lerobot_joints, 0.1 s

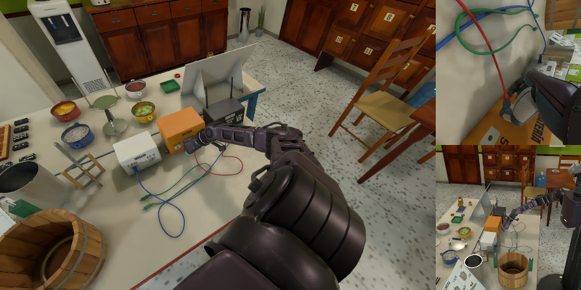R joints 19 56 -38 71 89 -28 -108, 509 -403 36, 58 -39 -72, 30 92 -26, 2, tips 15 28 91, 16 48 92, 6 38 53, -8 36 47, -18 35 43. Torso joints 751. Base. Head -52 51. Camera 97 -64 686, 39 -50 -78, -79 -61 0
{"j1.pos": 18.6, "j2.pos": 56.1, "j3.pos": -37.7, "j4.pos": 70.7, "j5.pos": 89.1, "j6.pos": -27.5, "j7.pos": -107.6, "grip.pos": 3, "thumb_x.pos": 14.9, "thumb_y.pos": 27.9, "thumb_z.pos": 90.6, "index_x.pos": 15.5, "index_y.pos": 47.8, "index_z.pos": 92.0, "middle_x.pos": 5.8, "middle_y.pos": 38.1, "middle_z.pos": 52.5, "ring_x.pos": -8.1, "ring_y.pos": 35.5, "ring_z.pos": 47.3, "little_x.pos": -18.2, "little_y.pos": 34.5, "little_z.pos": 43.1, "t1.pos": 750.7, "forward.pos": 0.0, "left.pos": 0.0, "turn_left.pos": 0.0, "pan.pos": -52.3, "tilt.pos": 50.8}

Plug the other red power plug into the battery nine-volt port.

{"j1.pos": 19.6, "j2.pos": 55.2, "j3.pos": -37.5, "j4.pos": 69.0, "j5.pos": 89.6, "j6.pos": -28.3, "j7.pos": -109.1, "grip.pos": 0, "thumb_x.pos": 17.1, "thumb_y.pos": 46.4, "thumb_z.pos": 79.9, "index_x.pos": 19.4, "index_y.pos": 29.9, "index_z.pos": 78.9, "middle_x.pos": 5.8, "middle_y.pos": 38.1, "middle_z.pos": 52.4, "ring_x.pos": -8.2, "ring_y.pos": 35.6, "ring_z.pos": 47.1, "little_x.pos": -17.9, "little_y.pos": 34.6, "little_z.pos": 43.0, "t1.pos": 750.7, "forward.pos": 0.2, "left.pos": -0.1, "turn_left.pos": 0.0, "pan.pos": -52.2, "tilt.pos": 50.8}
